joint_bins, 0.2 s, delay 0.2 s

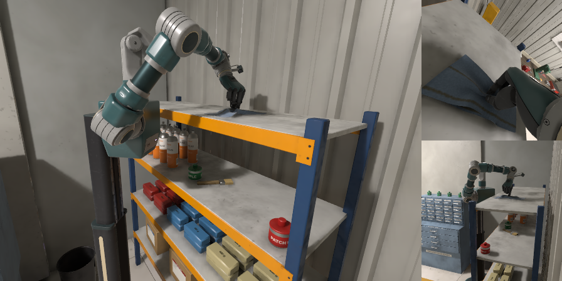R joints 143 2 -107 89 114 -104 125, 445 74 1420, 0 0 -100, 63 -78 0, 0, tips 14 36 124, 17 49 125, 6 44 64, -9 41 57, -21 40 52. Torso joints 874. Camera 427 -751 1490, -9 97 -24, 99 10 3

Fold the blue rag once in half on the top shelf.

129 129 129 124 128 125 123 0 128 128 128 128 128 128 128 128 128 128 129 128 128 128 128 128
